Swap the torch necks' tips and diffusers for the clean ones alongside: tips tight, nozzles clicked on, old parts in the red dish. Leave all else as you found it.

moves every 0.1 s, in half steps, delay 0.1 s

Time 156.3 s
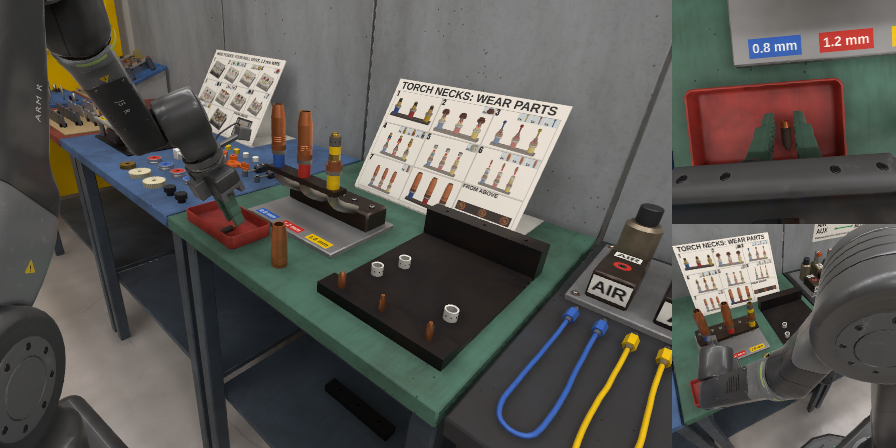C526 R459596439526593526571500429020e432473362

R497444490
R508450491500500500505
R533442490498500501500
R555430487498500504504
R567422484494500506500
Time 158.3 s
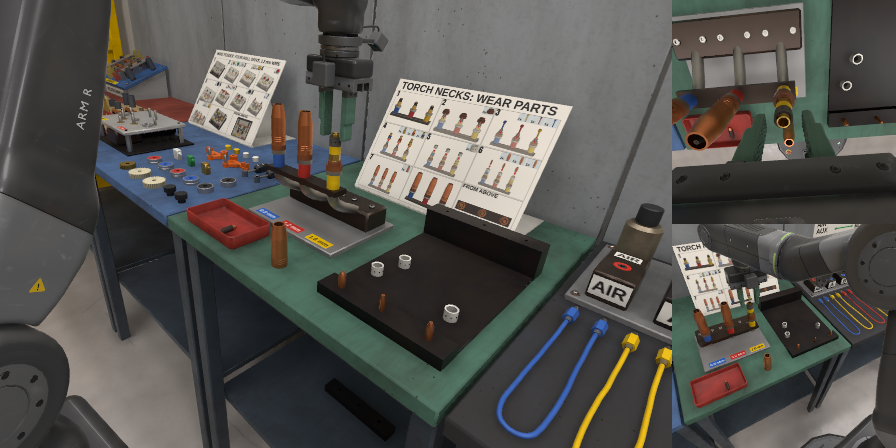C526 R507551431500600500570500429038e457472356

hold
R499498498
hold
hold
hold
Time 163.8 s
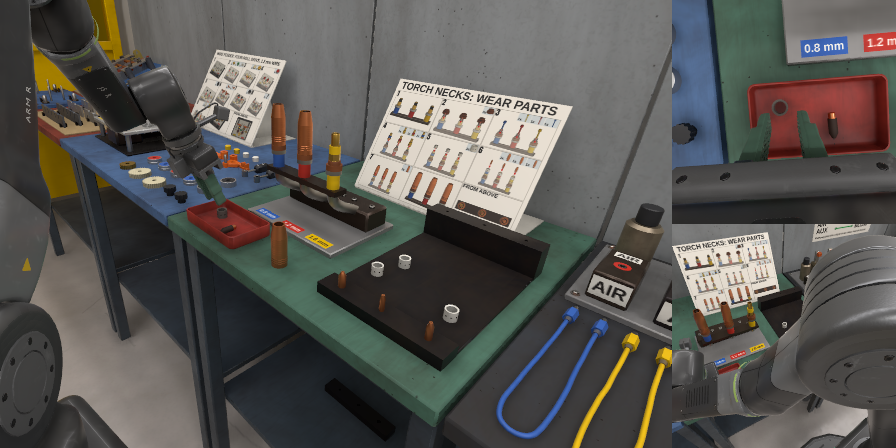C526 R452588447526593526571500429028e428474363

R581486448
R592488439498500504500
R594488438495500503500
R590486440493500504500
R588486440494500506500
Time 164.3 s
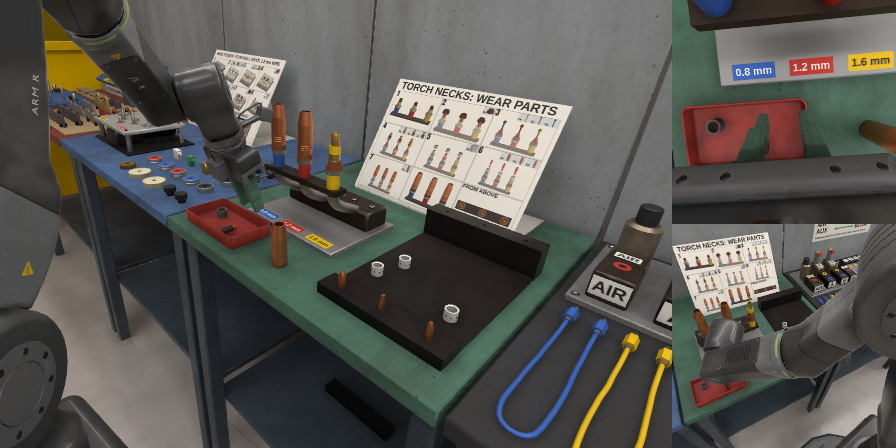C526 R473585433523595523571500430032e439469354

R589486439494502506500
R592488435492502507500
R591488433491500508505
R586486434489500509500
R585486435487500510500
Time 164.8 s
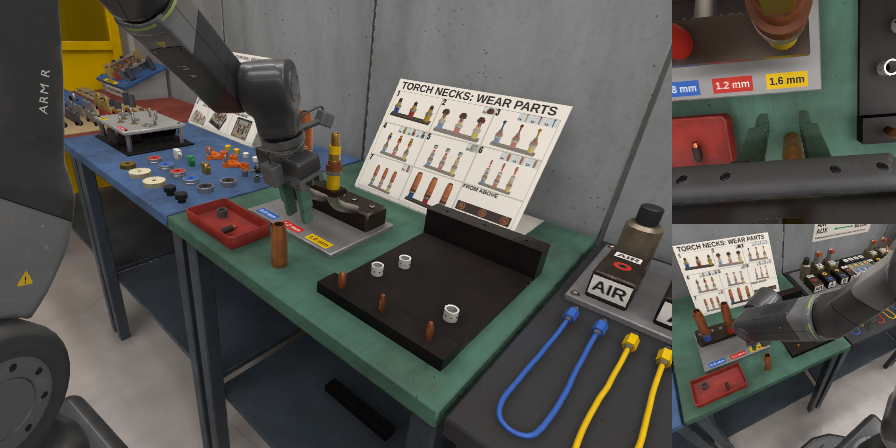C526 R497582416515597516571501429032e449466346

R584488437483500515500
R585490443479502519506
R589506458481502518500
R590524471485500514500
R572534481
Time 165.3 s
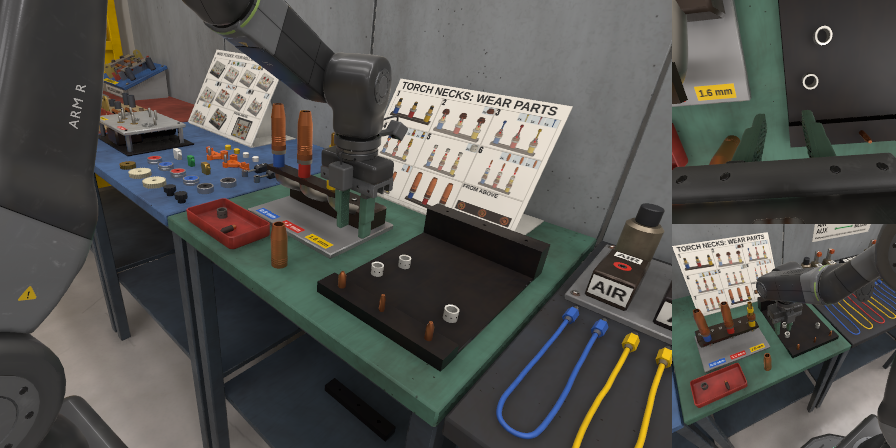C526 R520583403500600501571501429038e465471350

R550530487
R524516493
hold
R499498498
hold
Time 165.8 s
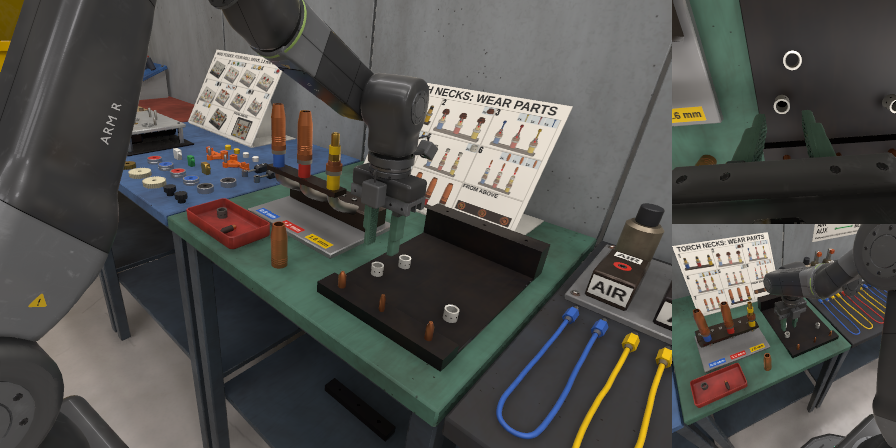C526 R527587401500600500571500429038e470474352

R499502498
R497514502
R495526503
R494534501
R497536499
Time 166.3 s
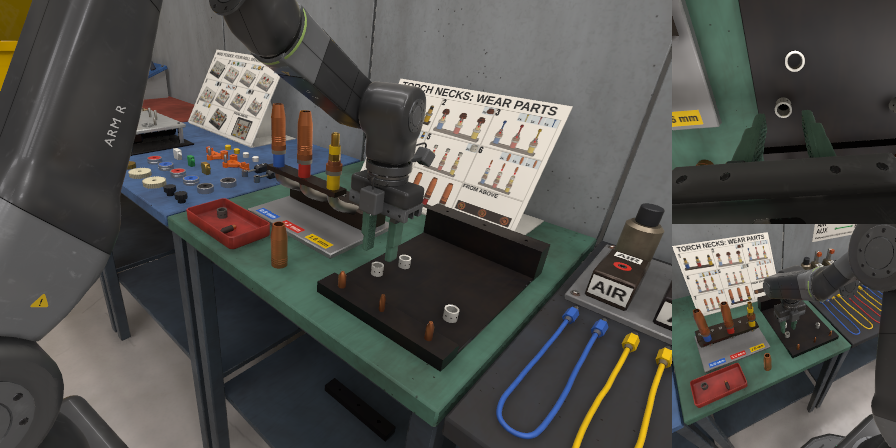C526 R527592401500600500571500429038e471476354

R499536498
R499530498
R499516498
hold
hold
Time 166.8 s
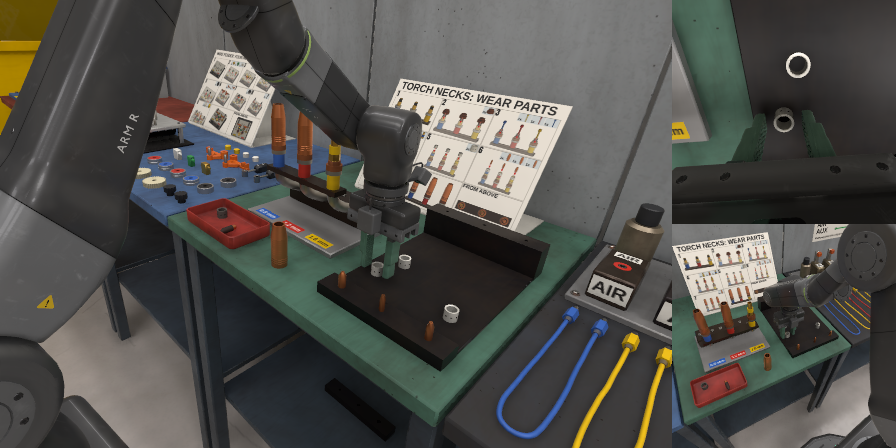C526 R527598401500600500571500429038e473478357

R499498498500500500476
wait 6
R499498498500500500490
hold
hold
hold
hold
hold
R498472501
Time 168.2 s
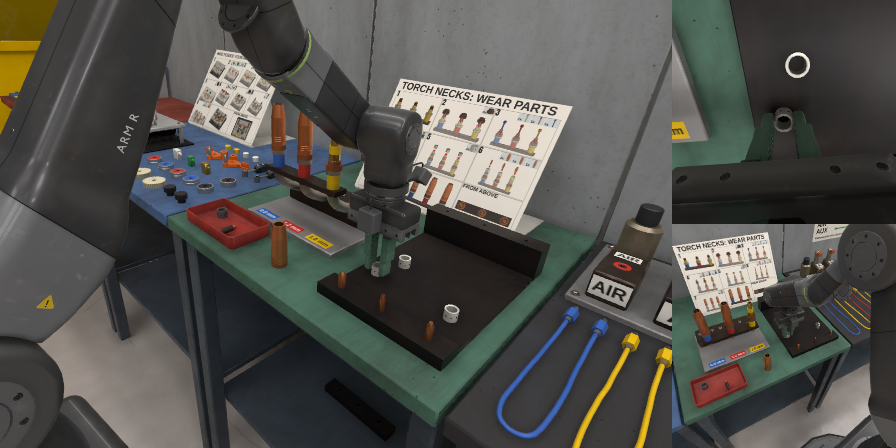C526 R527598401500600500571500429020e473478357

R495442503
R486418513
R479408524
R474402531
R475400533
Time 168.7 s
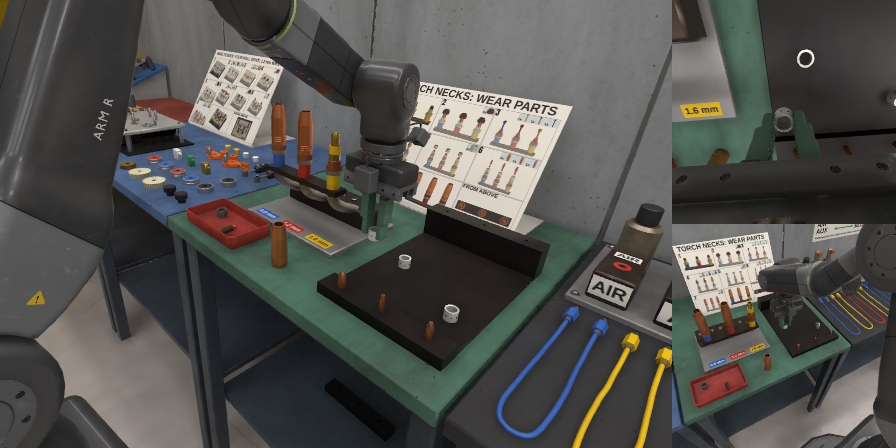C526 R523578406500600500571500429020e465472351

R477396532
R478394529
R477396527
R475400528
R472402535
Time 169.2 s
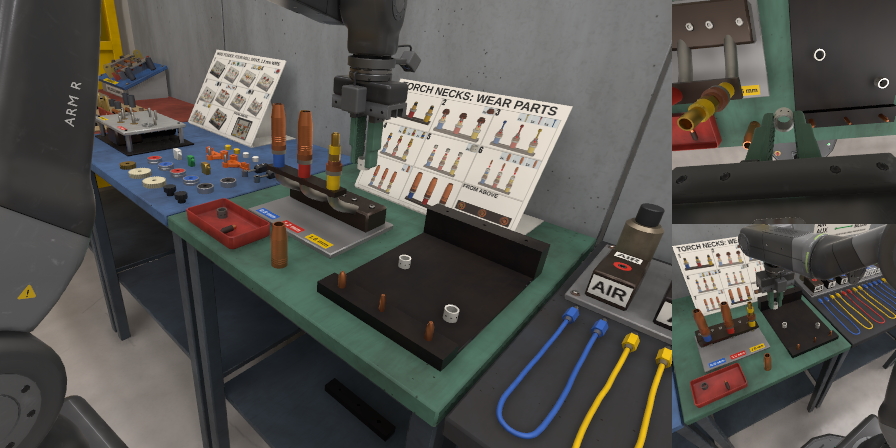C526 R517550415500600500571500429020e458468346

R468404544
R462420554
R459444561
R464482553
R476510537
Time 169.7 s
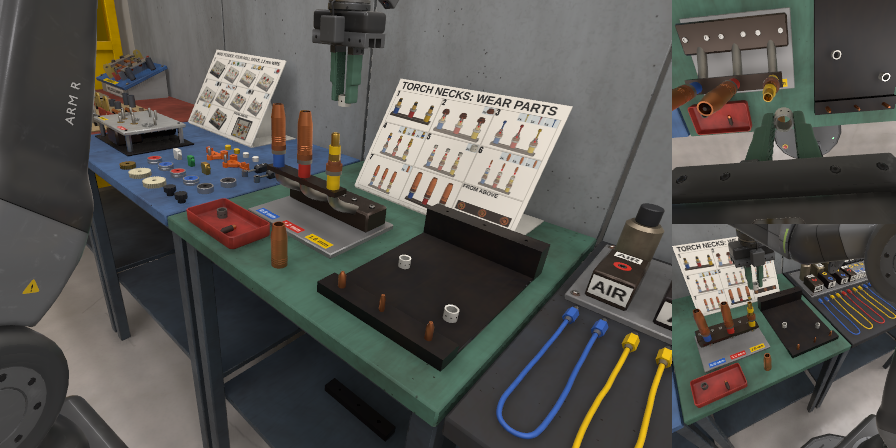C526 R508533429500600500571500429020e456470352

R487514517
hold
hold
R501498497
R501502497
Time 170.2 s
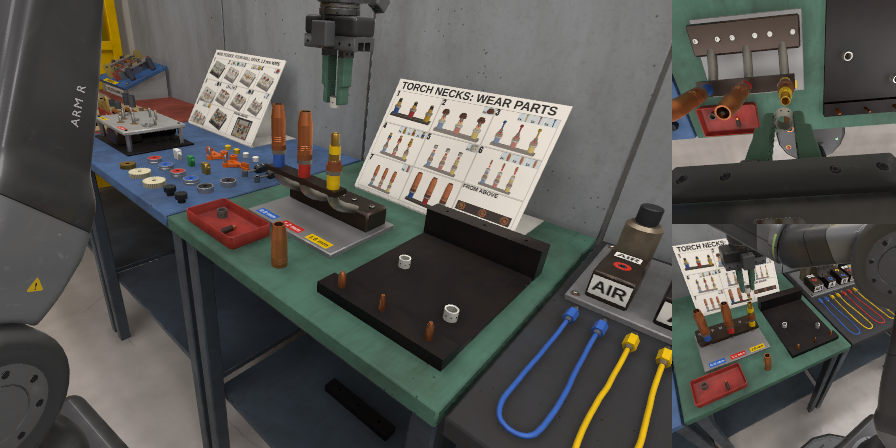C526 R506535431500600500571500429020e455471354

R501522497
R501540495
R501538495
R501524495
R501514497
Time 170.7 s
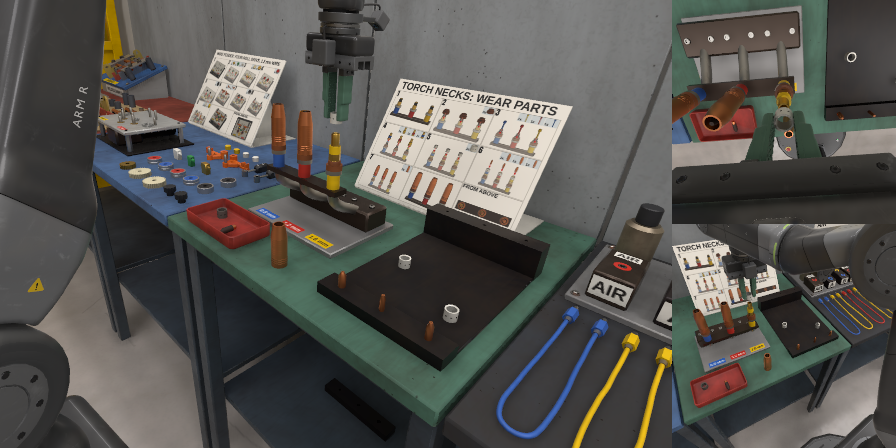C526 R507542431500600500571500429020e456471354

R499512498
R499512498
R501512497
R501512497
R499510498
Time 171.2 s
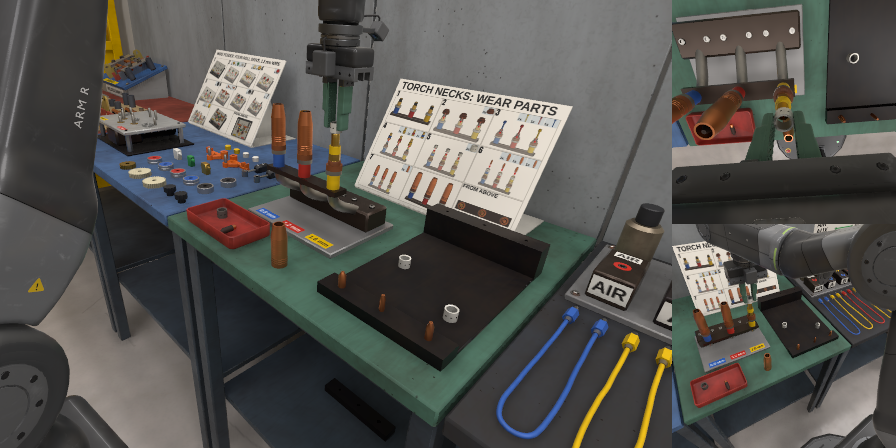C526 R507546431500600500571500429020e456472355

R499506498
hold
hold
hold
R501506497
R499516498
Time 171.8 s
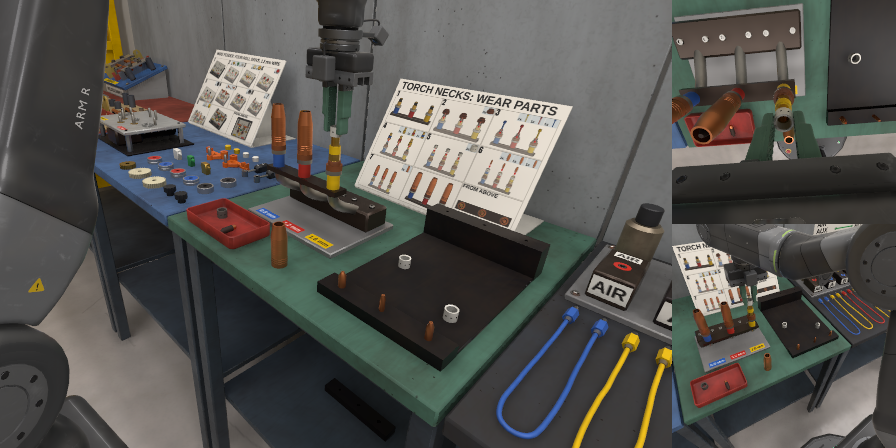C526 R507548431500600500571500429020e456472355

R499520498
R499518498
hold
R501502497
hold
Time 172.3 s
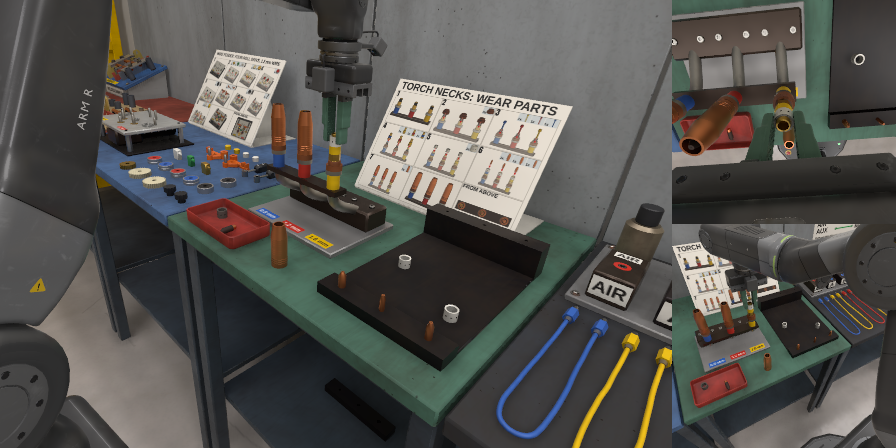C526 R507551431500600500571500429020e457472356

hold
R501498497500500500514
R501498497500500500512
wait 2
R499488498
R497470499
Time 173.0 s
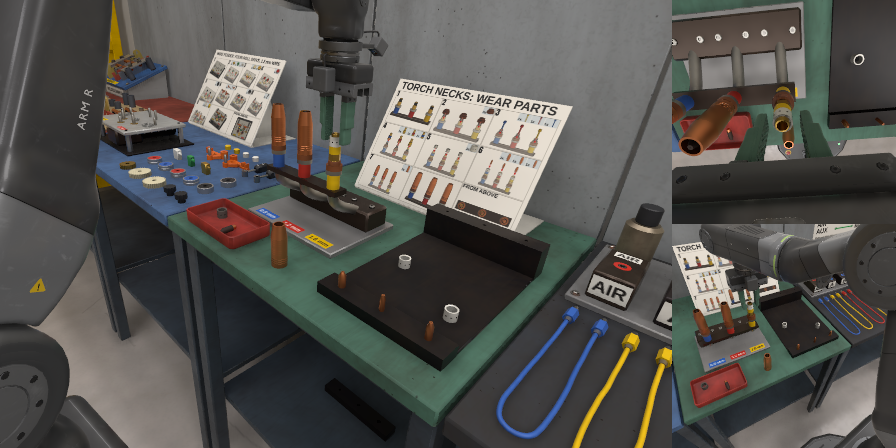C526 R507551431500600500571500429032e457472356

R497458488
R500460468
R505480446
R507512429
R508540422500500500503
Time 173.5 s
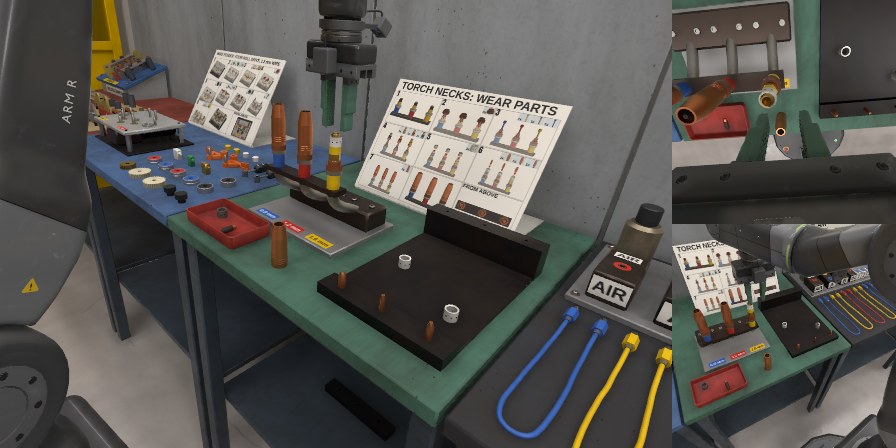C526 R508546419500600500571500429032e455468347

R507560424
R507568429
R505572432
R506572434500500500495
R506574434
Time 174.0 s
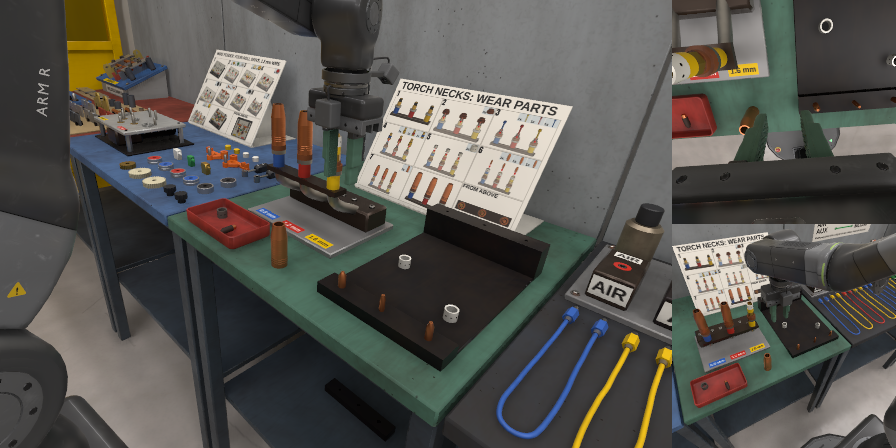C526 R509564402499600500571501429035e454465340

R507574433
R506572434499502498505
R504564444
R503552461500500500500
R501534478
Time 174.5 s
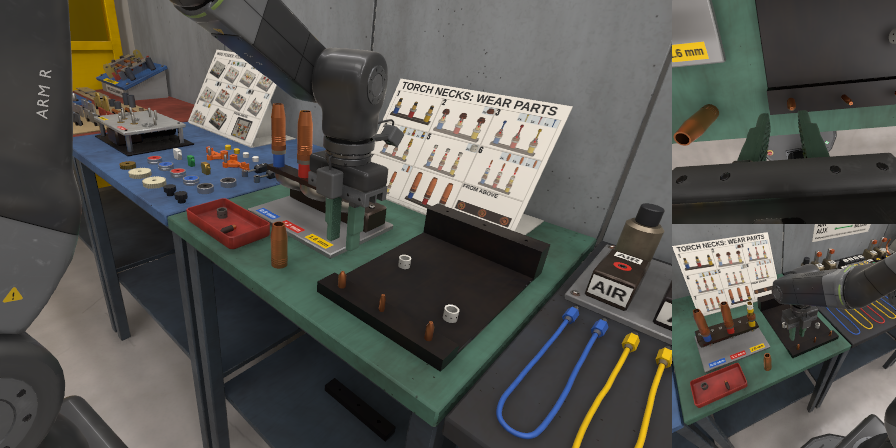C526 R511582388500600500570500429030e458465339

R499514491
hold
R499498498
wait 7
R499514498
R500530496
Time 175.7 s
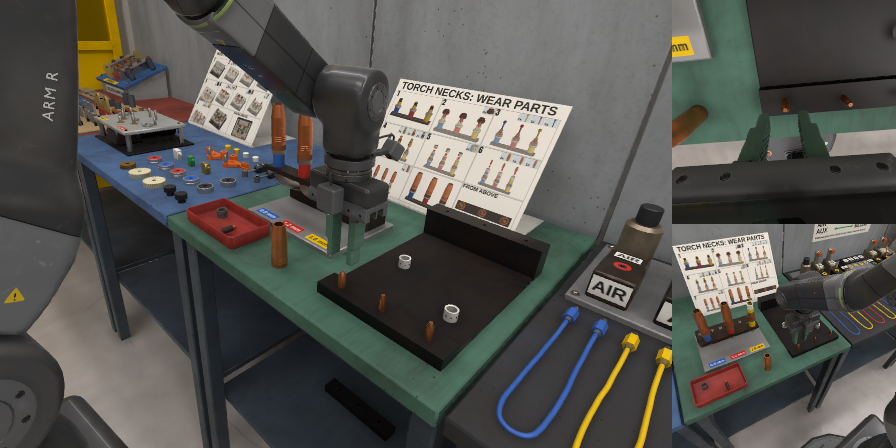C526 R511585386500600500570500429030e459466340

R500538496
R500538496
R498536497
R499530498
R500516500
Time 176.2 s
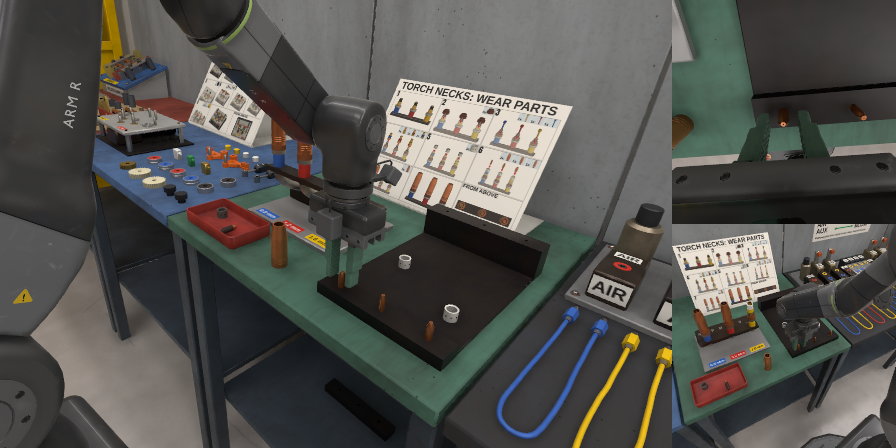C526 R511595386499600500570500429030e462469345

hold
hold
R499498498500500500470
hold
R499500498
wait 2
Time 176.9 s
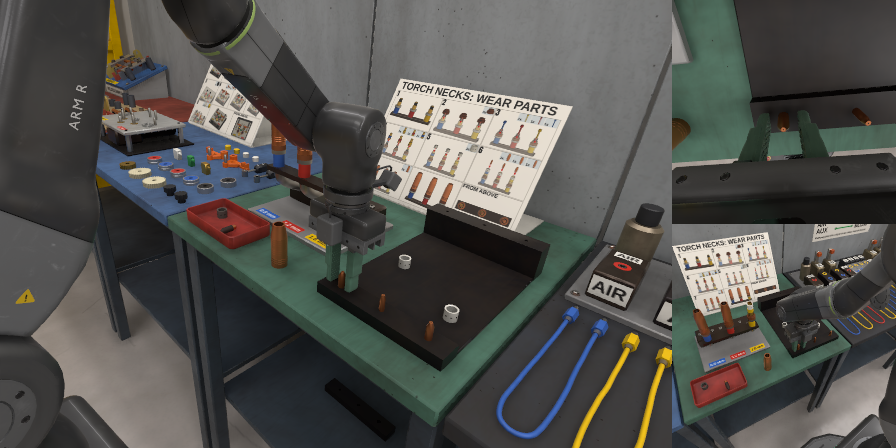C526 R511595386499600500570500429012e463469346

hold
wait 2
R499478498
R498454501
R497430515
R498418532500496500500
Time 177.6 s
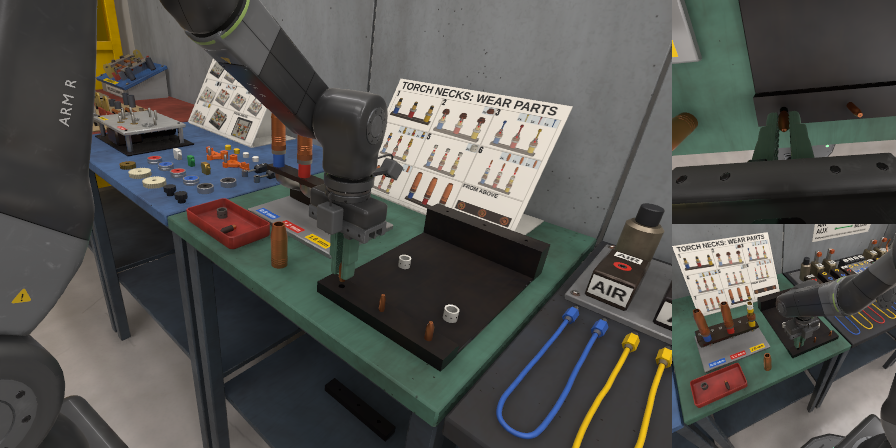C526 R511587387500600500570500429011e459467341

R496410549500488500500
R493406560500478500500
R492404562500472500500
R492404558500470500500
R493402555500470500500
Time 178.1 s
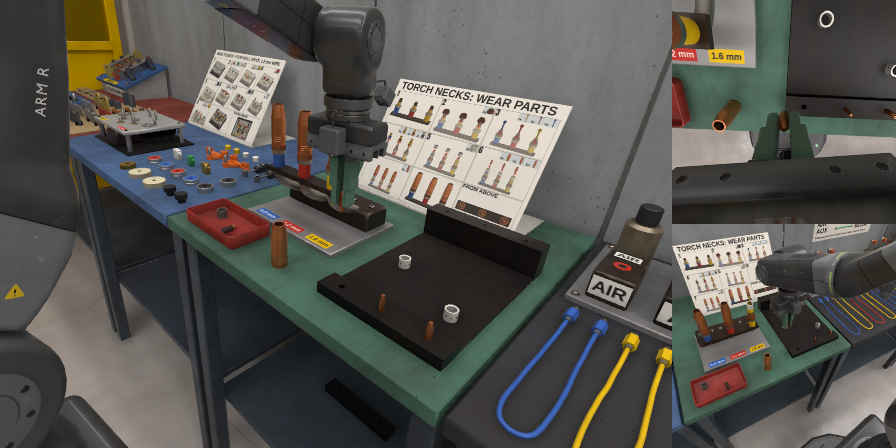C526 R510562402500600500583500444011e454465339

R492402553500468500500
R494402557500466500500
R495406563500466500500
R495422575501466502500
R492444581501468502500
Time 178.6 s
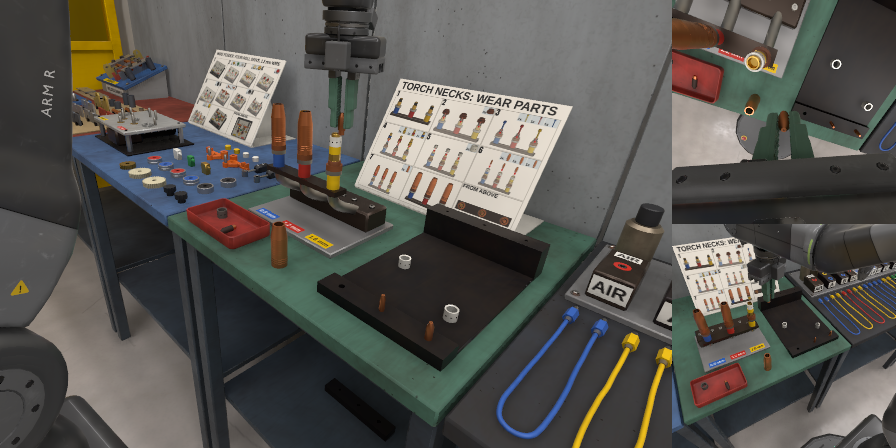C526 R508535422500600500597500475011e454467345

R490482571500480500500
R491512552
R496516525502498499500
R499506505
hold
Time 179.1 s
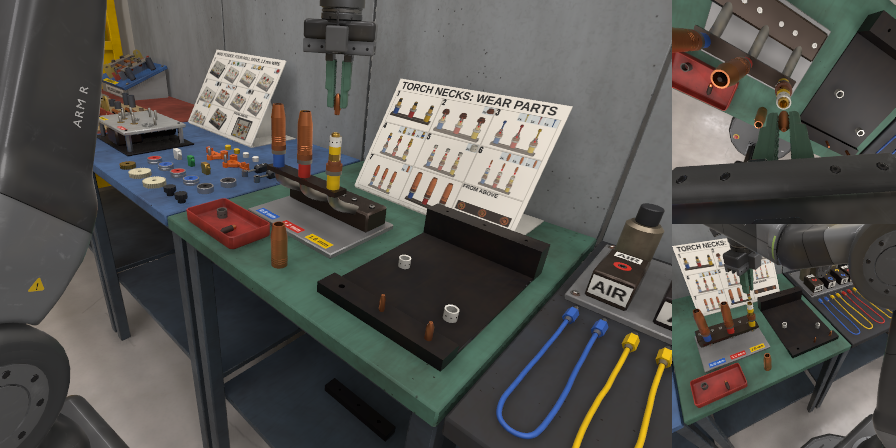C526 R507536431500600500598500482011e456471354

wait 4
R501498497
hold
hold
hold
R498516497
R498530497
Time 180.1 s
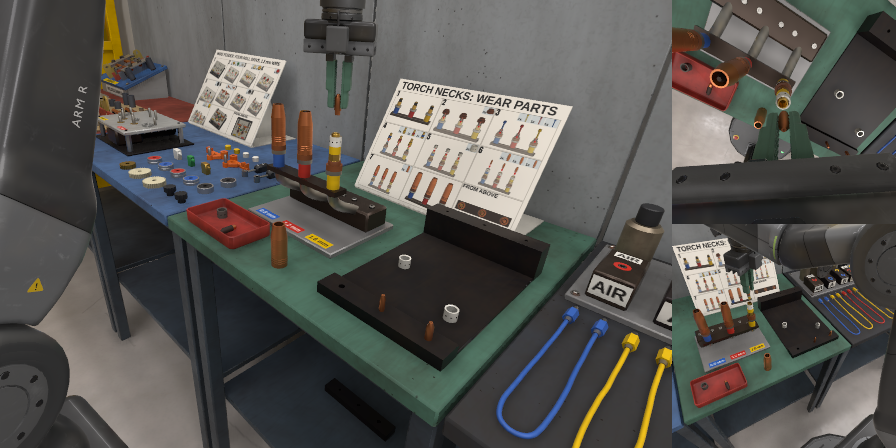C526 R507537431500600500598500482011e456471354

R499526498
R499516498
R499510498
R499510498
R499510498
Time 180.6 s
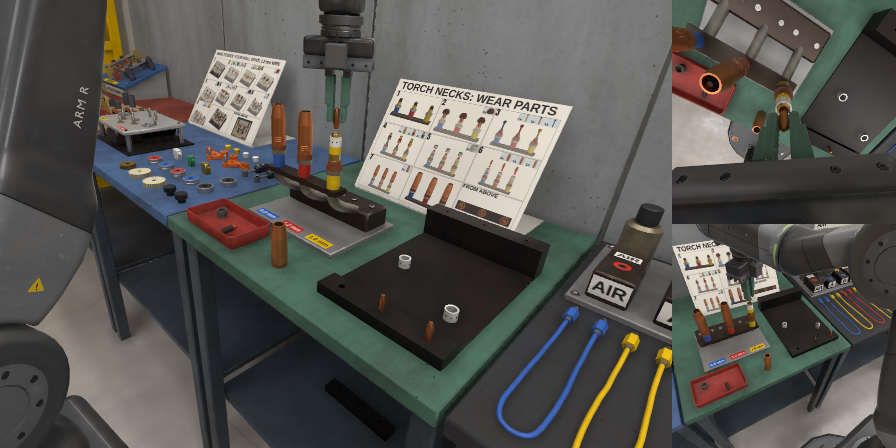C526 R507543431500600500598500482011e456471355

R499510498
R499508498
R499508498
hold
hold
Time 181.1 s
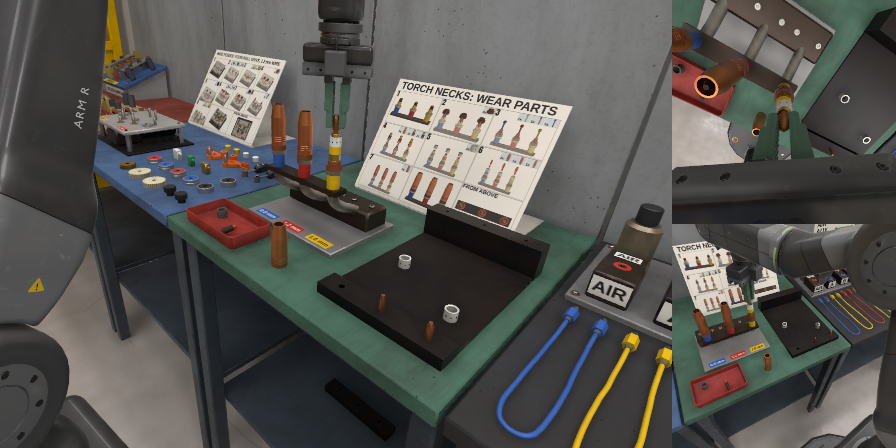C526 R507545431500600500598500482011e456472355

R499504498500550500500
R499504498500600500500
R500504500500620500500
R499504498500622500500
R501504497500622500500
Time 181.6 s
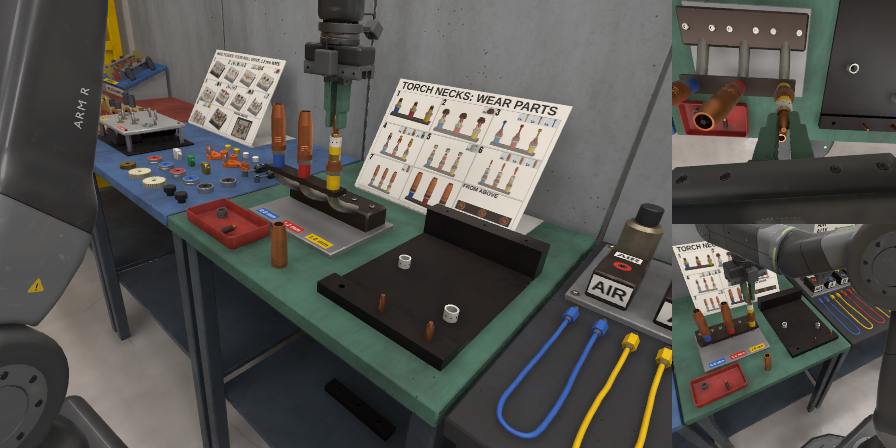C526 R507545431500600500564500423011e456472355

R501504497500622500500
R501504497500622500500
R501504497500622500500
R501504497500624500500
R501504497500624500500
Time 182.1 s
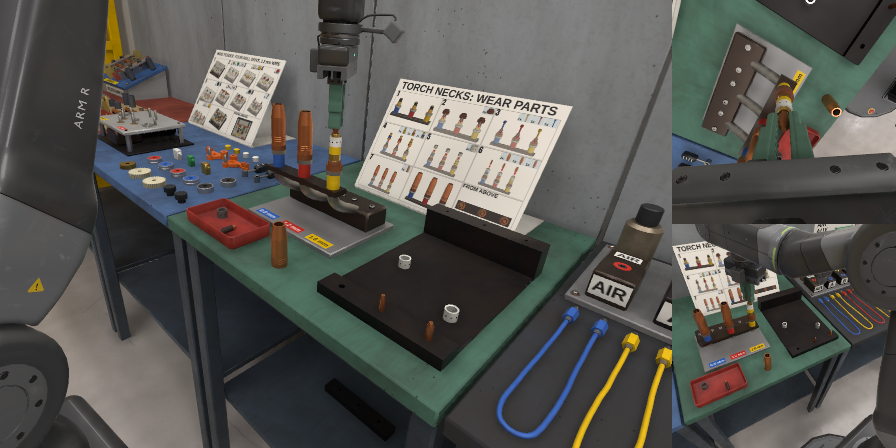C526 R507545432500600500459500409011e456472355

R500504496500622500500
R500504496500622500500
R500504496500622500500
R500504496500614500500
R500504496498572501500
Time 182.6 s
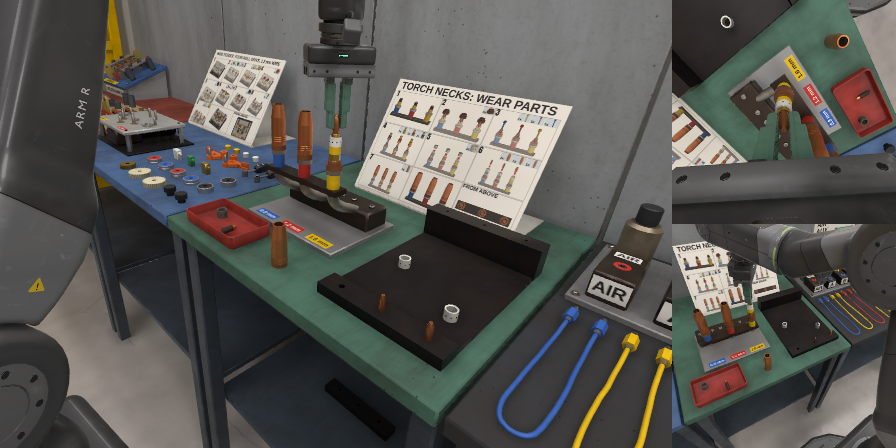C526 R507545432500600501400500497011e456472355

R500504496498528501500
hold
hold
R500504496500500500514
R500504496500500500508
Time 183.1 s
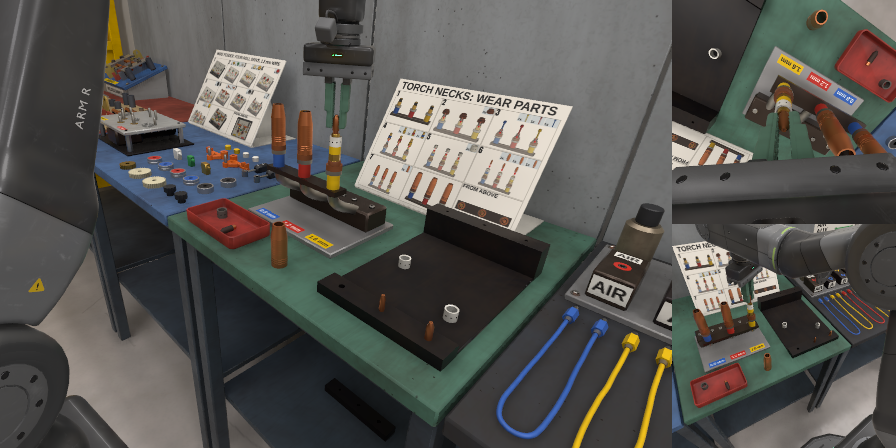C526 R507545432500600501402500519011e456472355

hold
hold
hold
hold
R499498498500492500500
R499498498500450500500
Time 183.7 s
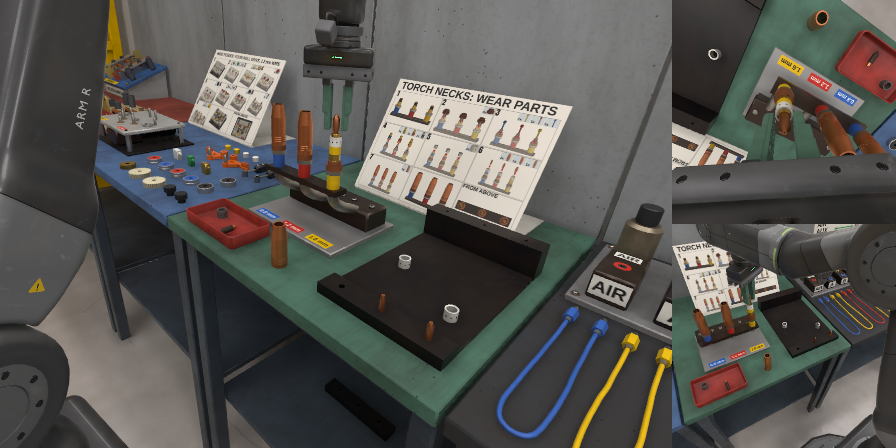C526 R507546431500600500402500518019e456472355

R499498498500406500500
R500498496500384500500
R500498496500380500500
R501496497500378500500
R499496498500378500500
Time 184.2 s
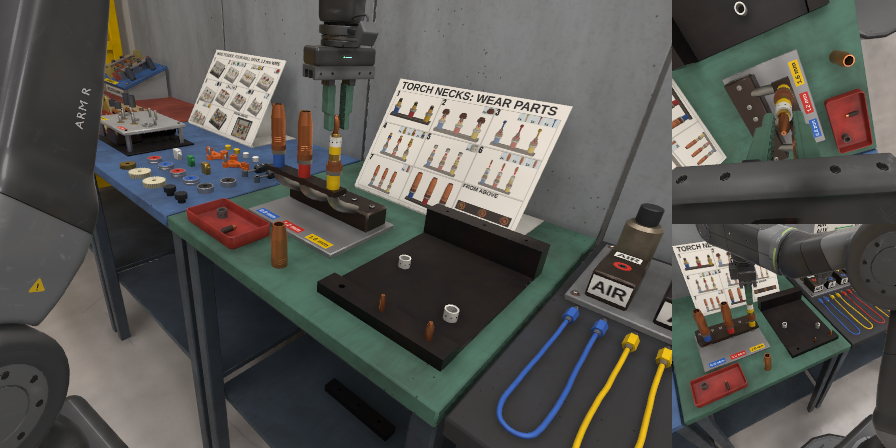C526 R507546431500600500425500434019e456472355

R499498498500380500500
R498498497500380500500
R498498497500378500500
R499498498500378500500
R499498498500380500500
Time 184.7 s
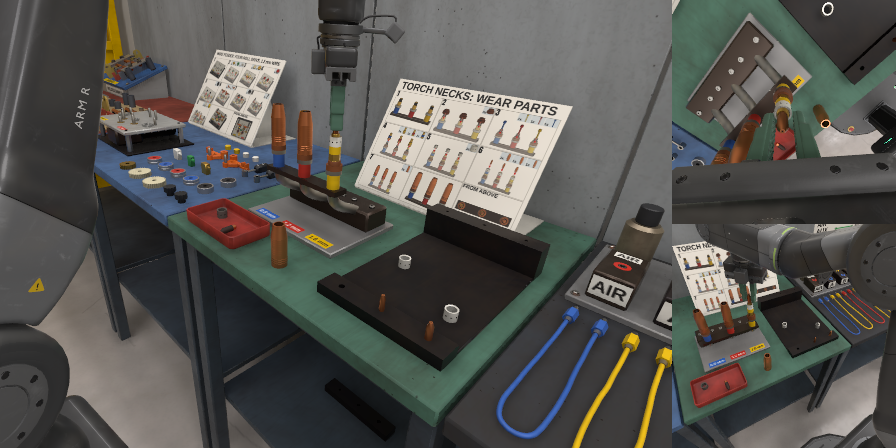C526 R507545431500600500528500404019e456472355

R501498497500380500500
R501498497500380500500
R499498498500378500500
R499498498500378500500
R499498498500380500500
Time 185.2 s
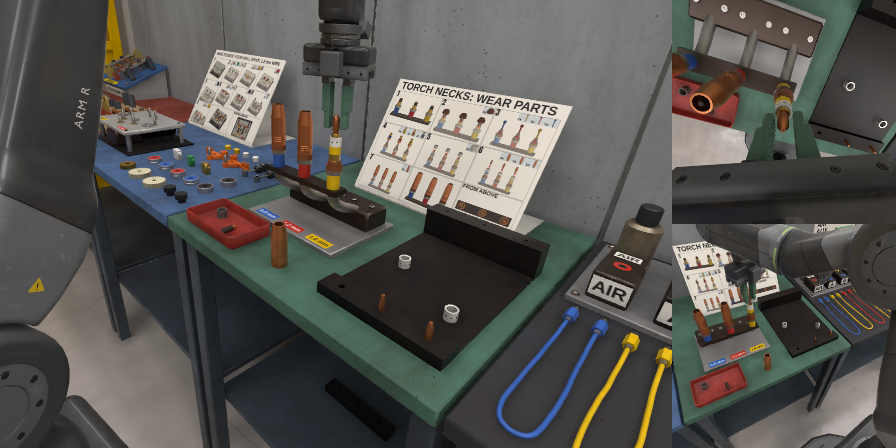C526 R507545431500600500599500484019e456472355

R501498497500380500500
R499498498500378500500
R499498498500378500500
R499498498500380500500
R501500497500380500500
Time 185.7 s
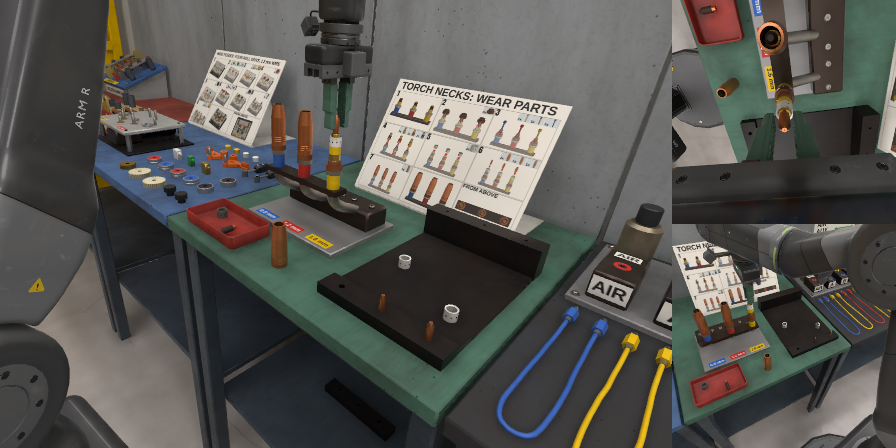C526 R507545431500600500558500582019e456472355

R501500497500380500500
R500498496500378500500
R498498497502378499500
R499498498502380499500
R499498498500388500481
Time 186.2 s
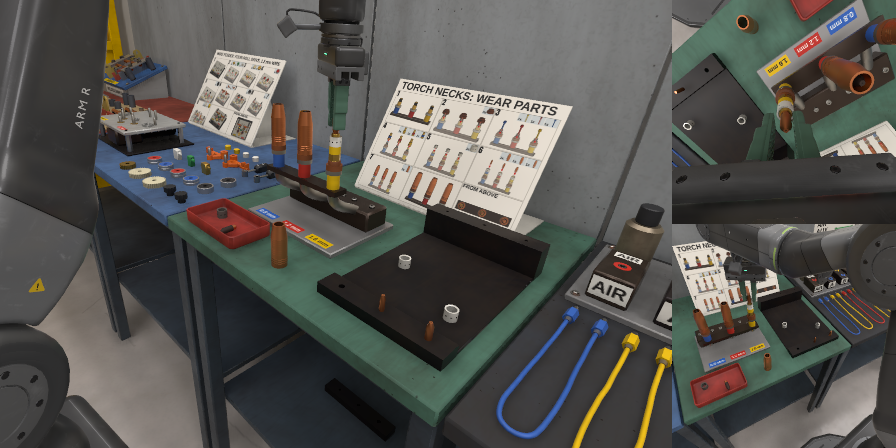C526 R507545431500600500451500587019e456471355

R499498498500428500500
hold
R499498498500496500500
hold
hold
